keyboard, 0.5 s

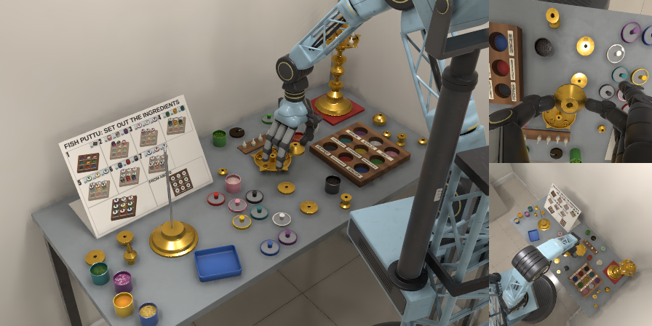R 162 1133 1480, 5 100 -8, -76 -1 -65, 48, tips 0 -38 161, 30 94 176, 0 34 161, -30 94 177. Base. Camera 1284, 0 63 78, 100 0 0

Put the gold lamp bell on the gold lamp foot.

> a66 r60 s47 e21 l1 x15
